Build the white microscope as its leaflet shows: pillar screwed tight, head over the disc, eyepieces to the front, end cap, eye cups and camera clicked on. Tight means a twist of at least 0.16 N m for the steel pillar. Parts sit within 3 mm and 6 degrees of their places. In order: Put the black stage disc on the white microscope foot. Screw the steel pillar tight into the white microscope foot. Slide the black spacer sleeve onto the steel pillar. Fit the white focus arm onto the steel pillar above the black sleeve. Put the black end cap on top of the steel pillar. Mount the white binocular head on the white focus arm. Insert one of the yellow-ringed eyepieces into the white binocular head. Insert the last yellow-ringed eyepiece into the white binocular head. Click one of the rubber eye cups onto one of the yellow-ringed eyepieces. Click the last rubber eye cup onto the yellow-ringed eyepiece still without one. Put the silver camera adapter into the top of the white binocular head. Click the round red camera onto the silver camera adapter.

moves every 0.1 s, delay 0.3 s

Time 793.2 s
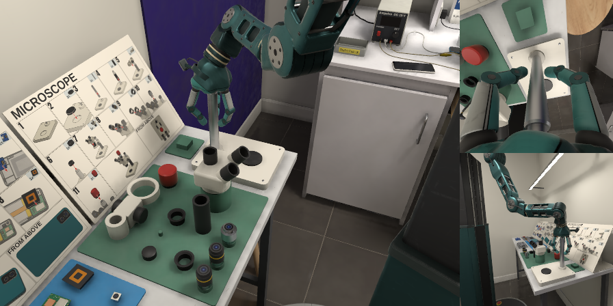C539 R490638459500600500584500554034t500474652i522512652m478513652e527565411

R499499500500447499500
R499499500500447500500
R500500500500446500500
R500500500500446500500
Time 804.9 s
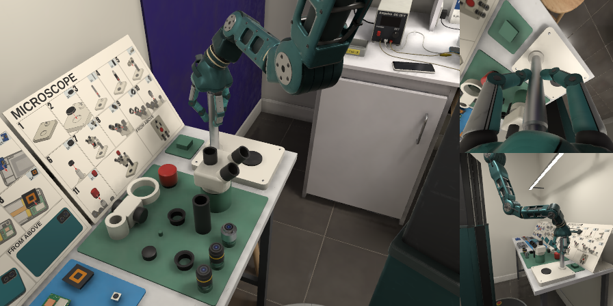C539 R490639460500600499595499467018t500482651i514508651m484509652e533572395

R499499500500532499500
R499499500500521499500
hold
hold
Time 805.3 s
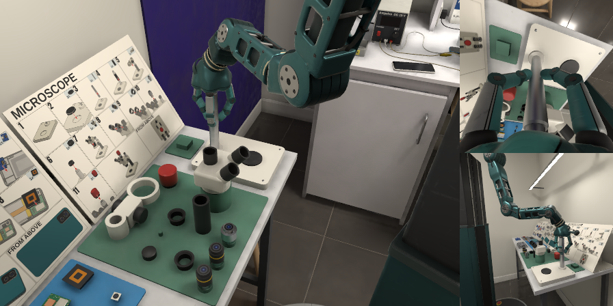C539 R490639460500600499573500432018t500483651i515508651m484509652e533573390

hold
Rt500512494i484491491m516491491
R500500500t500499500i499500500m501500500
Ri501500500m499500500
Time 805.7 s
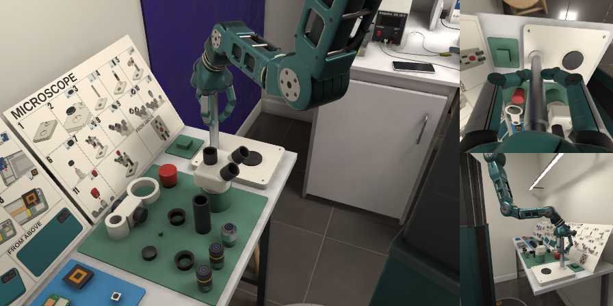C539 R489639460500600499565499424019t500483651i515509652m484509652e533573389

R500500500500500499500t500498500i501500500m499501500
Rt500499500i501500500m499501500
R500500500500496500500t500498499i501501499m498501499
R500500500500481500500t500491500i508505499m492505499
R501501500500464500500t500489500i512507499m490506500
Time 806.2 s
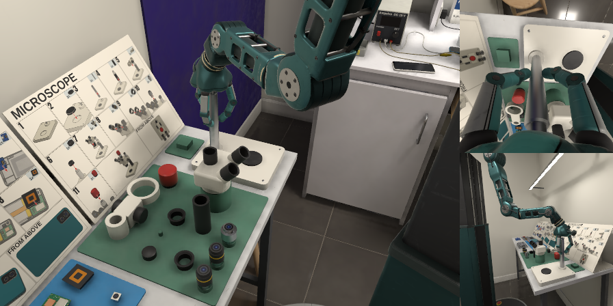C539 R489638460500600499565499424024t500480652i518510652m482510652e533573390

R501500501500454500500t500491501i510506501
R500500501500450501500t500495501i505503501
R500500501500448501500
R500500501500448500500
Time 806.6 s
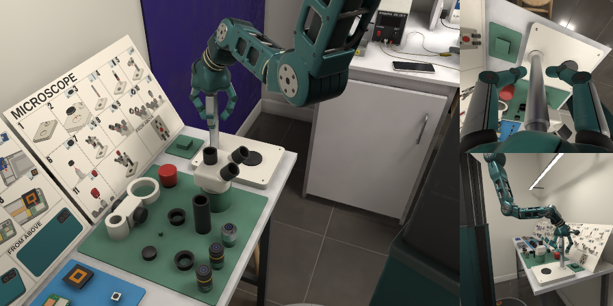C539 R490639459501600499592499460045t500470652i527516652m474515652e533573393

R500500501500448500500
R500500501499447500500
R500500501499447500500
R499499501499448500500
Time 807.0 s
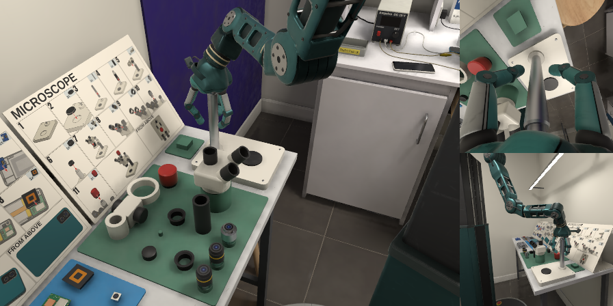C539 R490639460501600500594499535048t500468653i529517652m472516652e530568405

R499499500499448500500
R500500500500448500500
R500500500500448500500
R499499500500448500500
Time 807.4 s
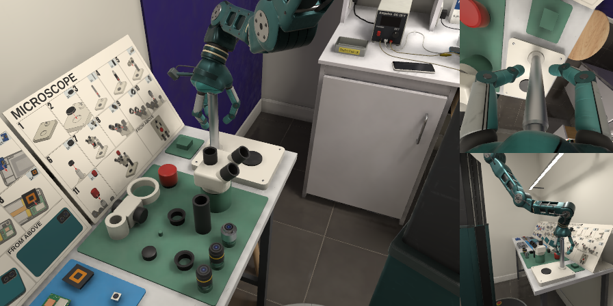C539 R489639460500600500542500591048t500468653i529517652m472516652e522559419

R499499500500448500500
R499500499500447500500
R499499499500447500500
R500500499500448499500
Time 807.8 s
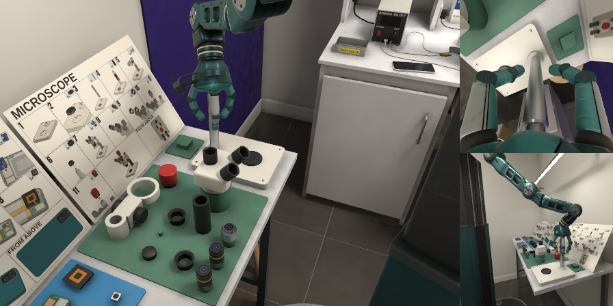C539 R490639460500600500466500594048t500468653i529517652m472516652e512549427

R500500499501448499500
R500500500501448500500
R500500499500448500500
R500500499500448500500
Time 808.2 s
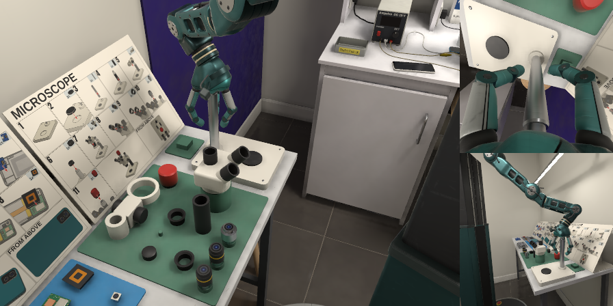C539 R489639460500600499410500543048t500468653i529517652m472516652e508553420

R500500499500448500500
R501500499500448500500
R500500499501448501500
R500501500501448501500
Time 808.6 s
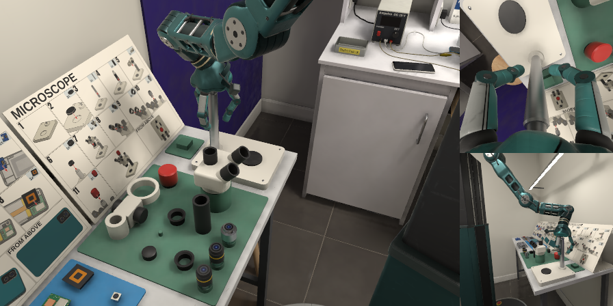C539 R489639460500600499405500468048t500468653i529517652m472516652e514563406

R501500500500448501500
R501500500500448500500
R500493500501463501500
R500484500501484501500
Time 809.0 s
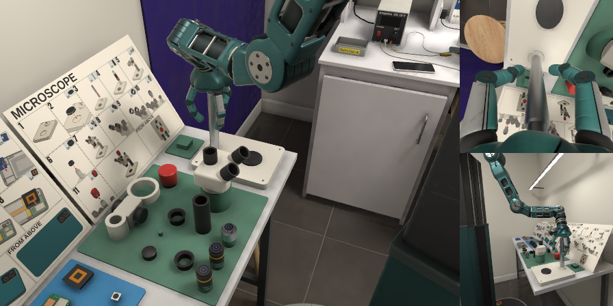C539 R489638460501600499455499410048t500468653i529517652m472516652e524570395

R500473499
R500466499
R500462500
R500462500
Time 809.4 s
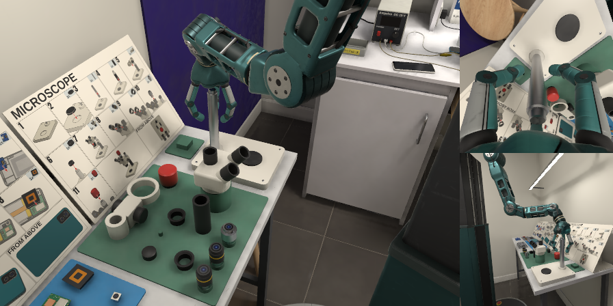C539 R489630460500600500487500401048t500468653i529517652m472516652e528573391

R500467500500500500500
R500473499
R501480493500498500500
R502484485500497500500
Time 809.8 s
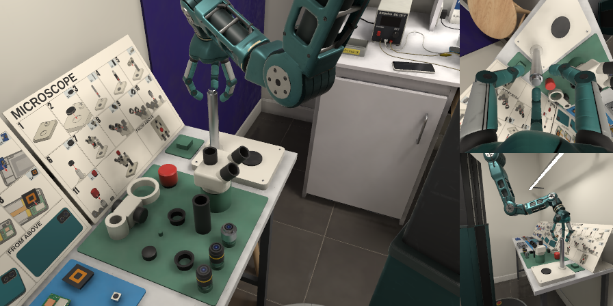C539 R490615460500600500487500401048t500468653i529517652m472516652e528572391

R502486474500495500500
R502486465500493500500
R501489456499491500500
R499494450499490499500
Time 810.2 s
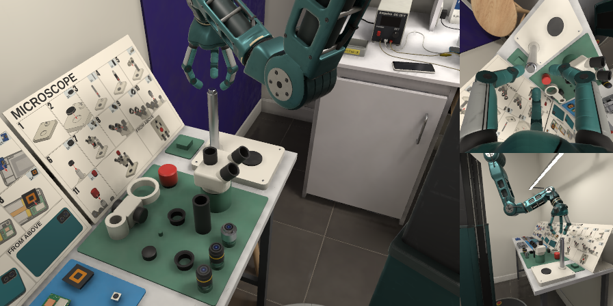C539 R490608452500600501493501400048t500468653i529517652m472516652e529573388

R496502449499489499500
R494509449499488500500
R494516451499487500500
R494520452499487500500
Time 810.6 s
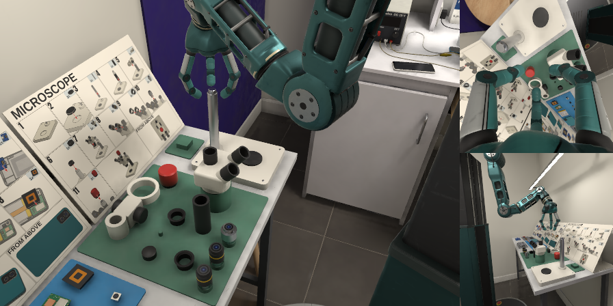C539 R490606433500600501506501400048t500468653i529517652m472516652e537575377

R494525454499487501500
R494528456499486501500
R495531460499486500500
R496533465499486500500
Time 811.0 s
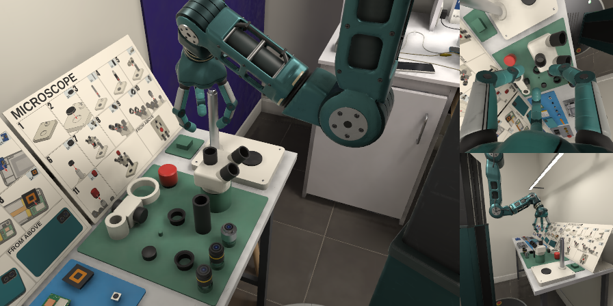C539 R487614412500600501526501403048t500468653i529517652m472516652e549576370

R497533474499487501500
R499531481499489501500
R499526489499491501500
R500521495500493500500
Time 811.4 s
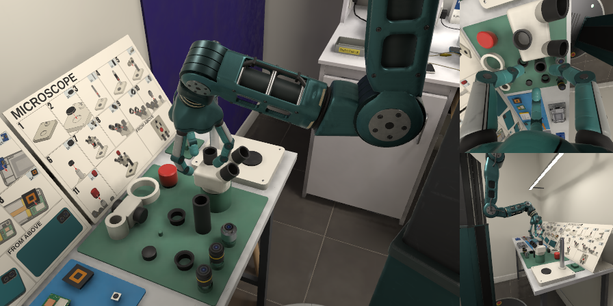C539 R485627398500600501545500411048t500468653i529517652m472516652e558574370

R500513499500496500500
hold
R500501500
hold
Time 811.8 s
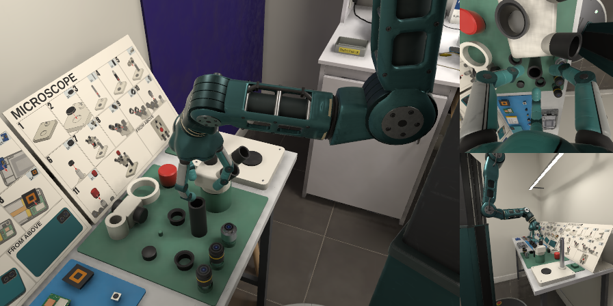C539 R485636394500600500554500416048t500468653i529517652m472516652e560574370

R500500500
R496499497500501500500
R490497491500503500500
R485496486500504500500
R483497484500505500500
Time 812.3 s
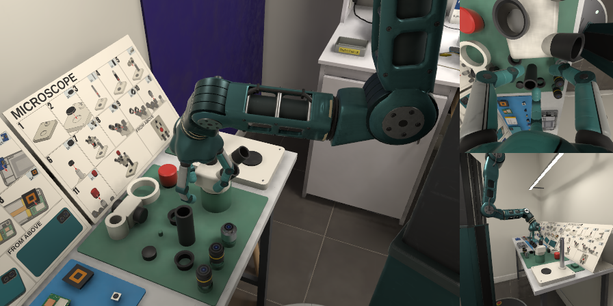C539 R484636394500600500553500415048t500468653i529517652m472516652e559574370

R485500486500504500500
R490504490499503500500
R495503495499502500500
R499501498
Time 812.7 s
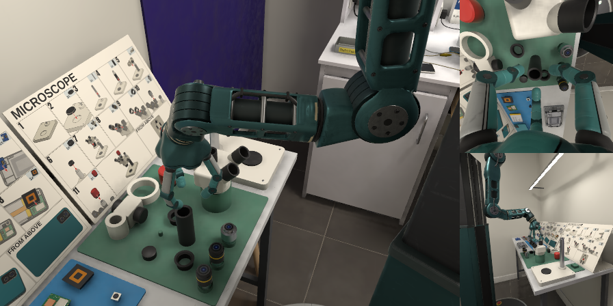C539 R478635388500600501548501412048t500468653i529517652m472516652e553575372

hold
R500500500
hold
R499506500
R500514500
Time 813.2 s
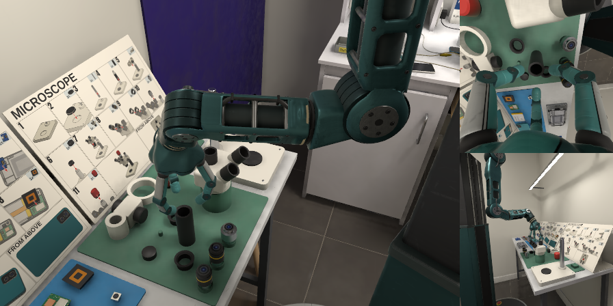C539 R477636387500600500547500412048t500468653i529517652m472516652e551575372

R500518500
R500518500
R500515500
R500511500
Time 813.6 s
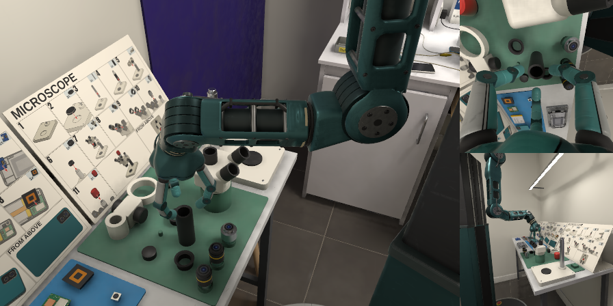C539 R477642387500600500547500412048t500468653i529517652m472516652e550575372

R500506500
hold
hold
Rt500501500i499500500
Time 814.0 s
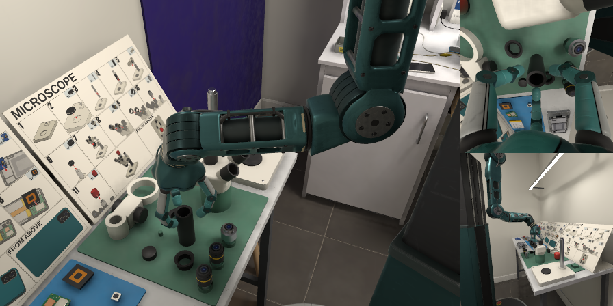C539 R477646387500600500547500412048t500468653i529517652m472516652e550576372

Rt500505500i496498500m504498500
hold
Rt500505500i496498500
Rt500505500i496498500m504498500
Rt500505500i496498500
Rt500505500i496498500m504498500
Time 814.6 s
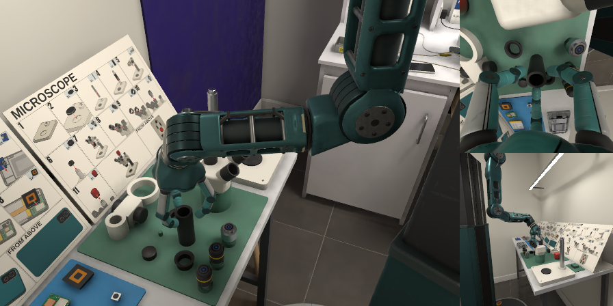C539 R477646387500600500547500412039t500473653i525514652m476514652e550576372

Rt500505500i496498500m504498500
Rt500502499i497498499m502499499
Rt500511494i486492493m513492493
Rt500520490i476486486m524486486
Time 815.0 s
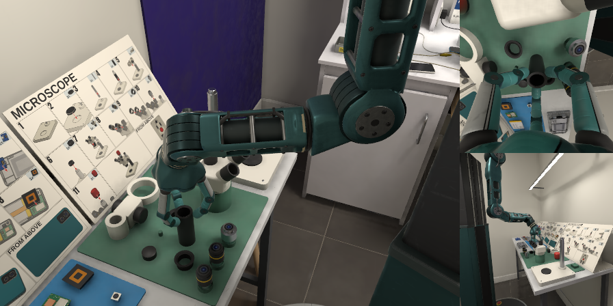C539 R477646387500600500547500412033t500477653i522513653m478513653e550576372

Rt500523488i472484482m528484483
hold
hold
R500492500
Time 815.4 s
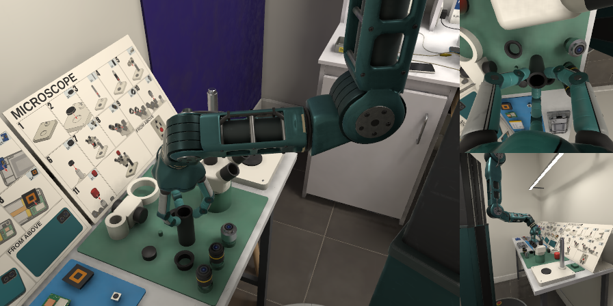C539 R477646387500600500547500412029t500479652i521512652m480512651e550576372

R500483501500501500500
R500474502500502500500
R501466504500503500500
R502458509500504500500
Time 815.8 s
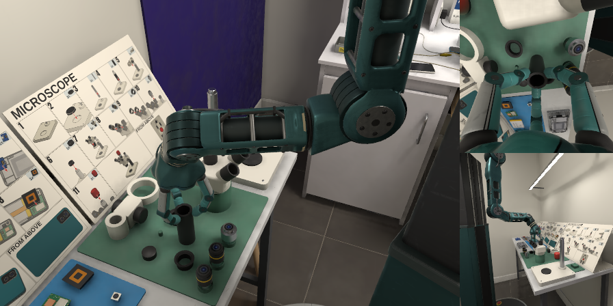C539 R477643387500600500546500411029t500479652i520512651m480512651e550575372

R503454515500505500500
R503454522500505499500
R504456527500505499500
R505459532500505500500
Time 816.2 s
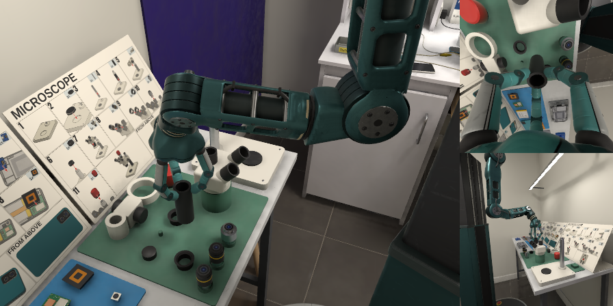C539 R477626390499600500541500409029t500479652i520512651m480512651e551575372

R505462536501505500500
R506466540501505499500
R506469542500505499500
R506473544500505500500
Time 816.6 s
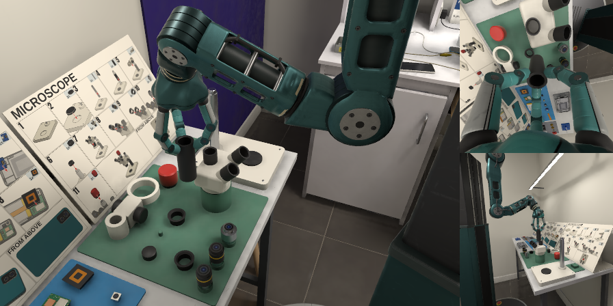C539 R480606406499600500533500406029t500479652i520512651m480512651e545576372

R506476546501504500500
R507479548501504499500
R508483549501504499500
R508488549501504500500
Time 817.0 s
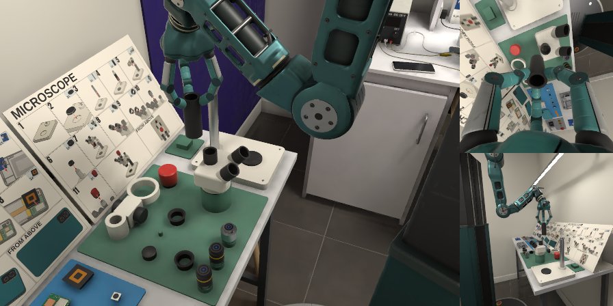C539 R482596422499600499527500404029t500479652i520512651m480512651e534575377

R508492548501503500500
R508496544500502500500
R508500538500502500500
R507503531501502500500
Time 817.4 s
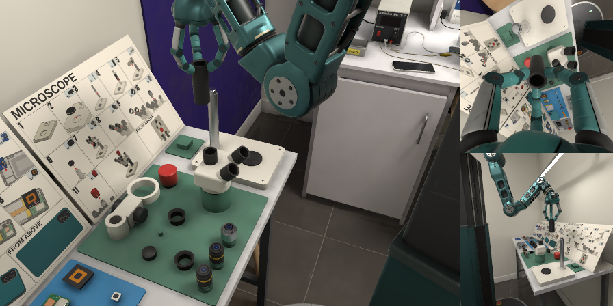C539 R486590446500600499522500402029t500479652i520512651m480512651e527573389

R505505524
R503506515
R502506509
R501504504
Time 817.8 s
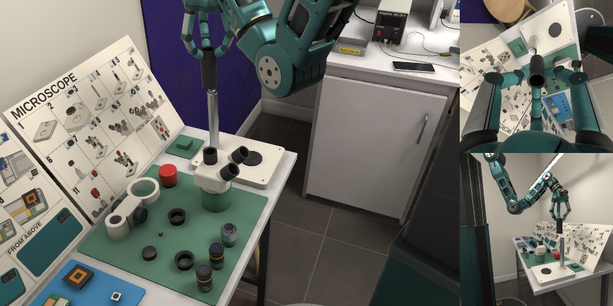C539 R489591458500600499520499402029t500479652i520512651m480512651e525570397

hold
hold
hold
R500504500
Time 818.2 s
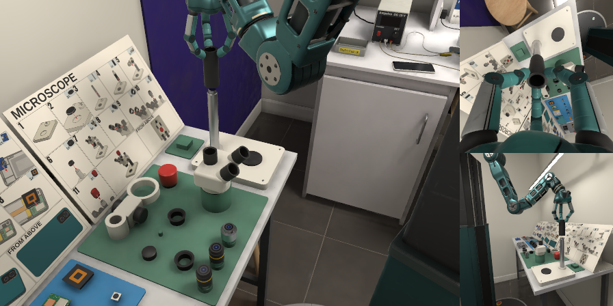C539 R489593460500600500520500402029t500479652i520512651m480512651e525570397

R500509500
R500510500
R500510500
R500513500
R500518500
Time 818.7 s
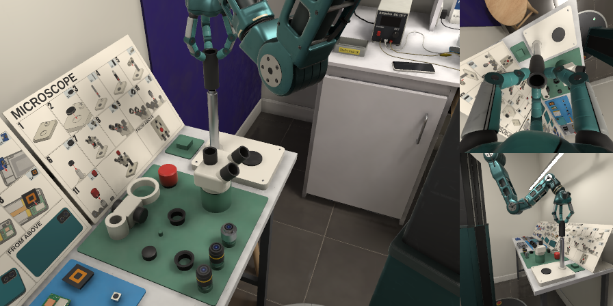C539 R489595460500600500520500402029t500479652i520512651m480512651e526571396

R500527500
R500536500
R500542500
R500546499
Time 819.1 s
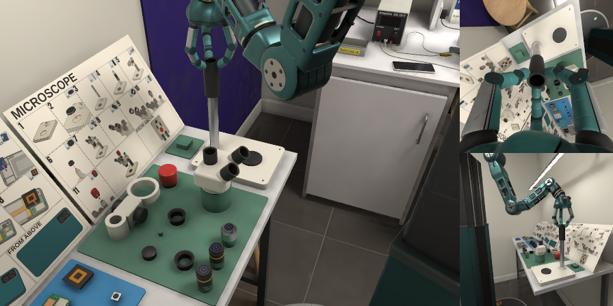C539 R489602460500600500520500402028t500479652i520512651m480512651e528572393

R500545500
R500543500
R500537500
R500530500
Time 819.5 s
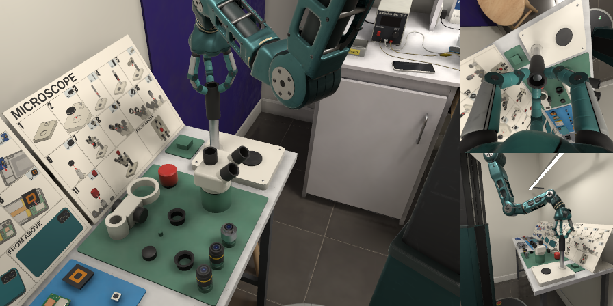C539 R489621460500600499520500402028t500479652i520512651m480512651e531573389

R500523500i474485484
R500517500
R499511500
R500507500
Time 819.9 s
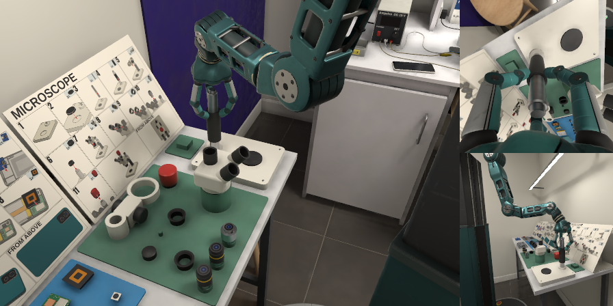C539 R489636460500600500520500402028t500479652i520512651m480512651e531573389

R500504500
hold
hold
hold
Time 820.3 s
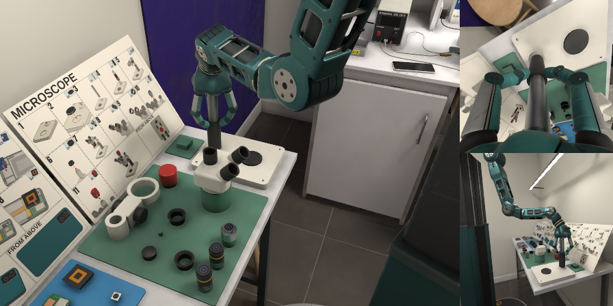C539 R489641460500600500520500402028t500479652i520512651m480512651e531573389

Rt500512495i486492494m514491493
Rt500501500i499500500m501500500
Rt500499500i501500500m499500500
Rt500499500i501501500m499501500
Rt500498499i501501499m499501499
R500498500t500498499i502501499m498501499
R500490500t500489500i508505500m492505500
R500479500t500489501i509505501m492505501
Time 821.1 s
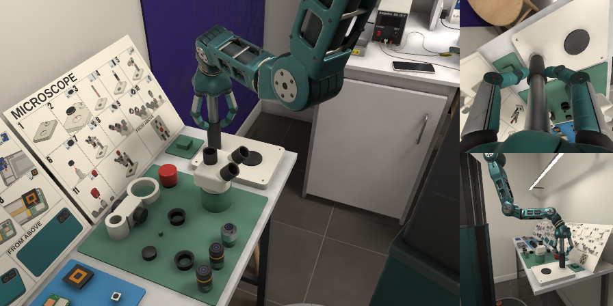C539 R489641460500600500520500402033t500476652i522513652m478513652e531573389

R500468500i506504501
R500460500
R500458500
R500461500
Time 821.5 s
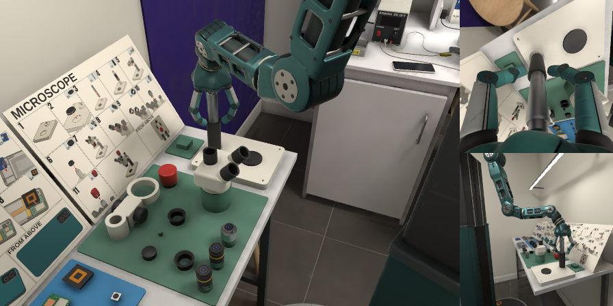C539 R489632460499600500520500402053t500466653i530517652m470517652e531573389

R499469499
R498476498500498499500
R494482492500496499500
R488487484499495500500
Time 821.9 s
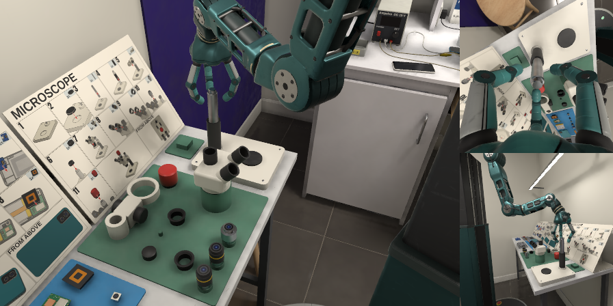C539 R489617460499600501520501402054t500465653i531518652m469518652e530573390

R480491474499494500500
R473494466500493500500
R469499461500493500500
R466506459500493500500
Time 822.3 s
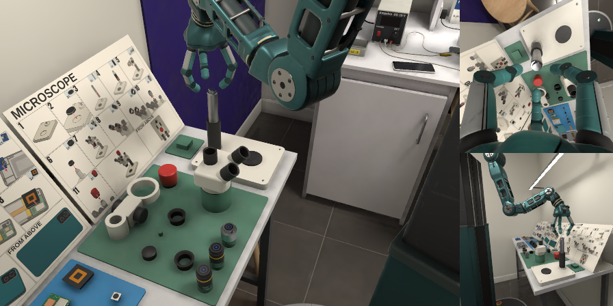C539 R484610453500600500527500404054t500465653i531518652m469518652e529573388

R467513459499493500500
R468518459499493500500
R469522461499494500500
R470526461500494501500
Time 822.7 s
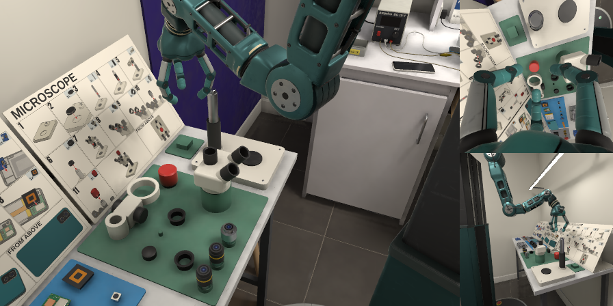C539 R472611438500600501536501407054t500465653i531518652m469518652e528574383

R471527462500495501500
R473529462499495501500
R473530462499495501500
R474530463500495500500
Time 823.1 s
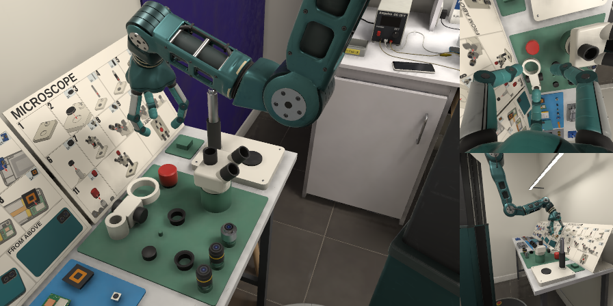C539 R457623419500600501545501411054t500465653i531518652m469518652e526574379

R476529464500495500500
R478528466499494501500
R481526471499495501500
R485523477500495500500
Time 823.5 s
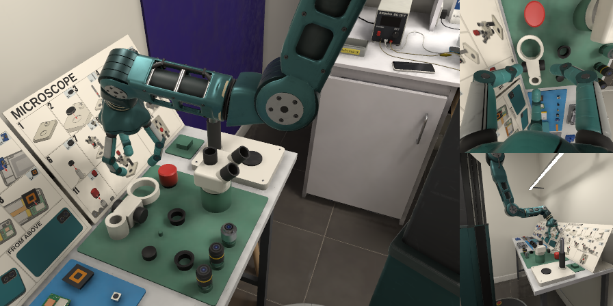C539 R447634405501600501551500414054t500465653i531518652m469518652e519572376

R490519485500496500500
R495516491499497501500
R498510496499498501500
hold
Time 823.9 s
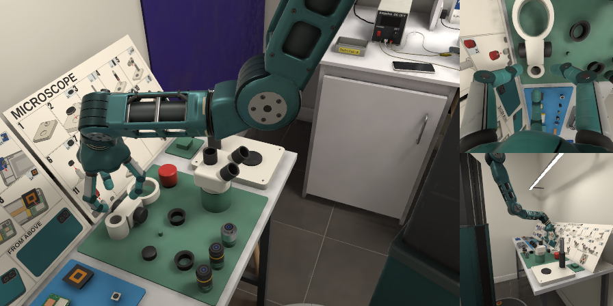C539 R439645394501600501557500418054t500465653i531518652m469518652e512570374

hold
hold
R501510501t500499500i501501500
R501520501
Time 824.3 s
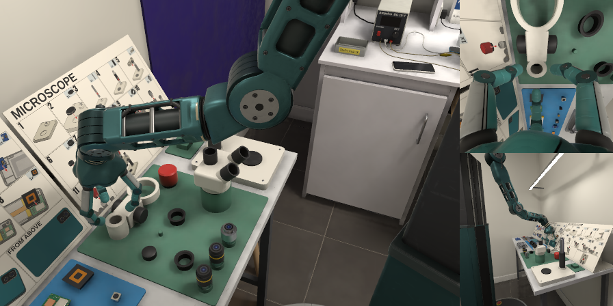C539 R439648392500600500559500419054t500465653i531518652m469518652e512570374

R500524501
R500522501
R500517500
R500512500
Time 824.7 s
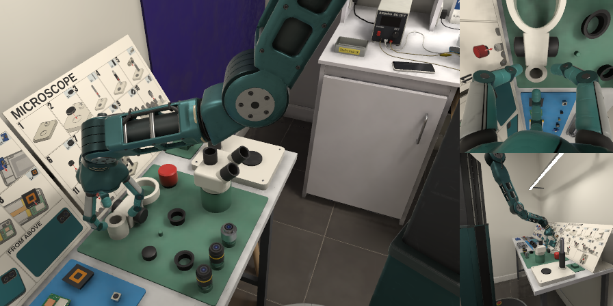C539 R439655392500600500559500419055t500464653i531518652m469518652e509569374

hold
R500501500
hold
hold
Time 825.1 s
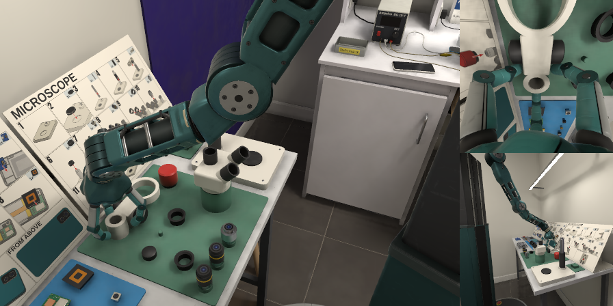C539 R439661392500600500559500419055t500464653i532518652m469518652e504567375

R500500500t500505500i496498500m504498500
hold
Rt500505500i496498500
Rt500505500i496498500m504498500
Rt500501499i496498500m504498500
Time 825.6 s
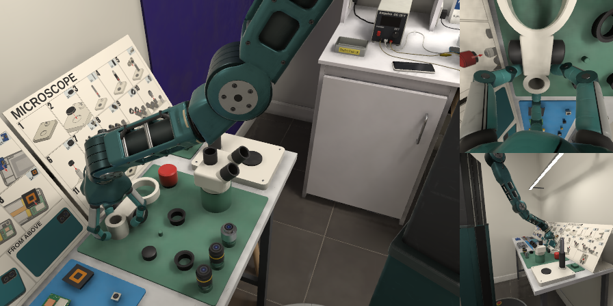C539 R439661392500600500559500419049t500467653i529517652m472516652e505567375

Ri501500500
Rt500506498i494497498m505497498
Rt500516495i483490493m516491493
Rt500524491i473484486m526485486
Rt500525489i471483484m528484484
Rm523486487
